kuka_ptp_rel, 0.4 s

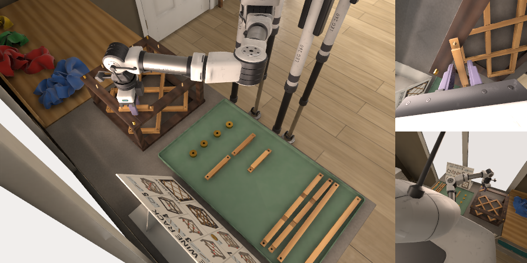R joints -39 103 87 91 77 93 -8, 781 -72 170, 0 0 -100, -71 -71 0, 28. Torso joints 686. Base. Camera 1024 527 934, -35 -41 -84, -72 70 -4

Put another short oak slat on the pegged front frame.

PTP_REL {A1 -1.63, A2 1.73, A3 -1.92, A4 0.59, A5 -1.83, A6 1.66, A7 -0.02}
GRIP(27.1)
